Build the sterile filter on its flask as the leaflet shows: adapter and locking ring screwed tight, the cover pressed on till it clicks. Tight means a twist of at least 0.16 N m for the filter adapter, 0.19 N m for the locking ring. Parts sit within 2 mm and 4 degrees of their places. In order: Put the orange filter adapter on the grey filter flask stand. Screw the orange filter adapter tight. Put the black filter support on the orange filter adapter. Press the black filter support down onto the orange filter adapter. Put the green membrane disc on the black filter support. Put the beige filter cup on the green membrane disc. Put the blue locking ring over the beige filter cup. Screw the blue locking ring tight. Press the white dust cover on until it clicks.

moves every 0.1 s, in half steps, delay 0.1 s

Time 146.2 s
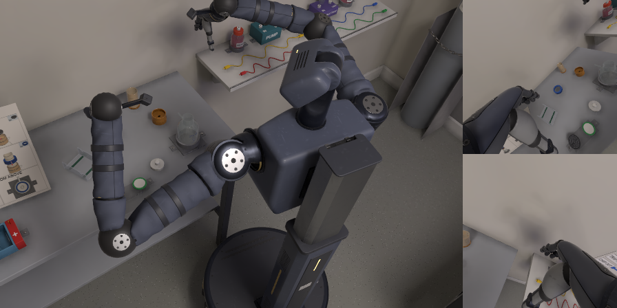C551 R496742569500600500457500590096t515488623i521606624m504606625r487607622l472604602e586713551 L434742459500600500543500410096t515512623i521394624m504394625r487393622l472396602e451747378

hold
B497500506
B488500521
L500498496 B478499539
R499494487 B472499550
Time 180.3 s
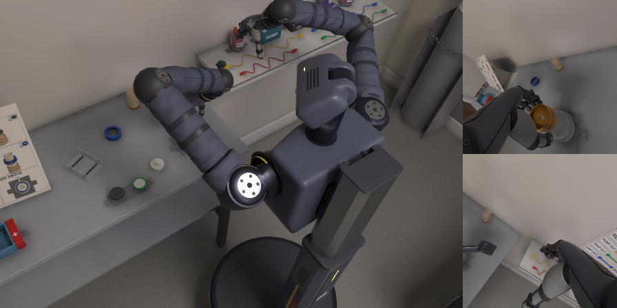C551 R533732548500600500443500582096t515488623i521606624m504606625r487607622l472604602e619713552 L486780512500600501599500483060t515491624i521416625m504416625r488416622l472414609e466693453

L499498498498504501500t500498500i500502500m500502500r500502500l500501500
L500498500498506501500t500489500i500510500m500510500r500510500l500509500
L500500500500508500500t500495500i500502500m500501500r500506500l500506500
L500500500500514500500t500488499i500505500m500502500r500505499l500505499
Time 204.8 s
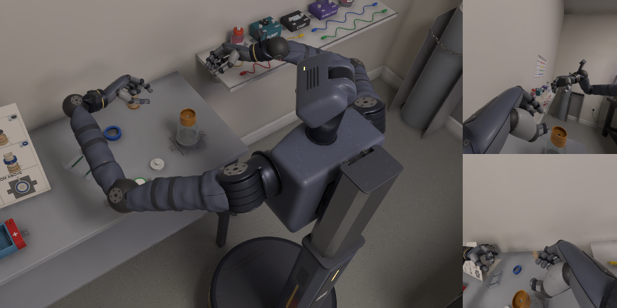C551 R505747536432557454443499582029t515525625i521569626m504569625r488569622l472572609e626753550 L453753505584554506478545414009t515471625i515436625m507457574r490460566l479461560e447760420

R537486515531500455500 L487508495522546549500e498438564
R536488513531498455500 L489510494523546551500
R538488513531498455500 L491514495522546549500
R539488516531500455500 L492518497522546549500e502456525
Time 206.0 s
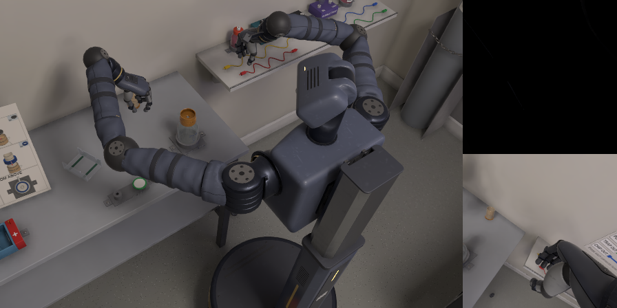C551 R531744547499600500442500582029t515525625i521569626m504569625r488569622l472572609e618723553 L447768504501600499400501490009t515471625i515436625m507457574r490460566l479461560e446737434

L503514503
L503508501
L502504499
hold
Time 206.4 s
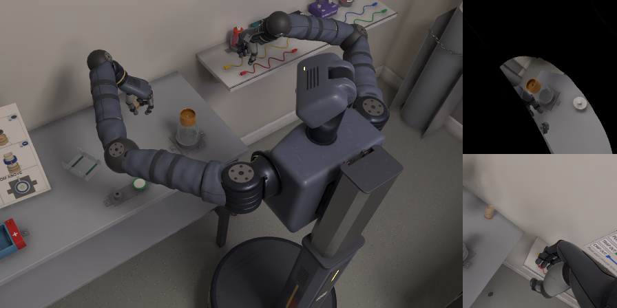C551 R532744547500600500442500582029t515525625i521569626m504569625r488569622l472572609e618723553 L448771505500600500400500491009t515471625i515436625m507457574r490460566l479461560e446739434

L500500500
hold
hold
R517500504t500498500i500502500m500502500r500502500l500502500 L498486505503498501500
R534502510t500489500i500510500m500510500r500510500l500510500 L494466511508496503500
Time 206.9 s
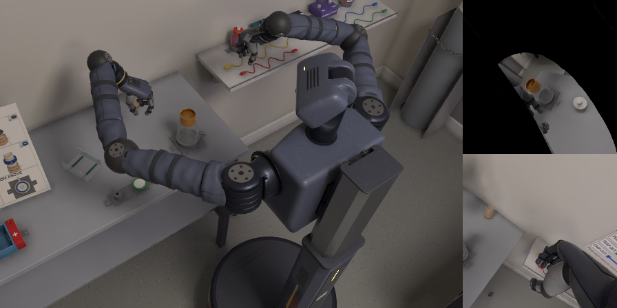C551 R532744547500600500442500581029t515525625i521569626m504569625r488569622l472572609e618723553 L448771505500600500400500491009t515471625i515436625m507457574r490460566l479461560e446739434

R556506516t500481500i500518500m500518500r500514500l500518499 L490436517515494505500
R573514520t500479500i500520500m500519500r500520500l501517499 L485412521522490506500
R577524520500498500500m500514500 L484390524525488509500
R572538518 L483376522528488510500e500446494
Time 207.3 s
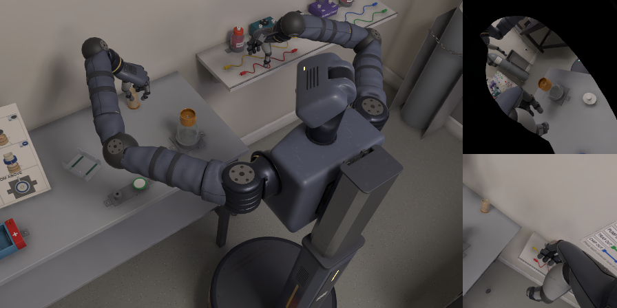C551 R545746551500600500442500581067t515506625i521588626m504587625r488587622l472590609e630725552 L445756509496599513401498485009t515471625i515436625m507457574r490460566l479461560e445734434

R563552515l500502499 L485370517532488509500e498442490
R554562510500498500500 L487370510532486509500e499446487
R542570507 L491370504531488507500e502450488
R532576504499498498500 L495368498531490507500e504448488
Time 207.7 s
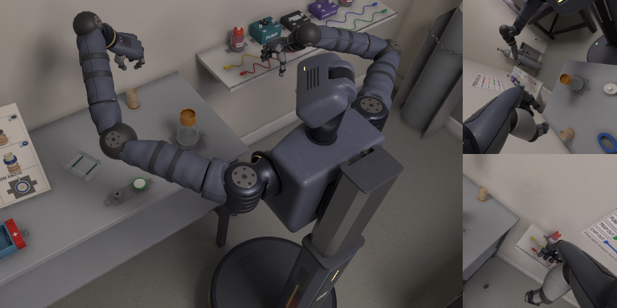C551 R558758554499600500441500580075t515501625i521592626m504592625r488592622l473593608e648731547 L441727514487593534403495474009t515471625i515436625m507457574r490460566l479461560e445722433

R522580502l500499500 L499368492531490507500
R517584499500498500500 L503368486533490506500
R513584499l500499501 L507368480532492504500
R510584498500498500500 L509370475530492505500
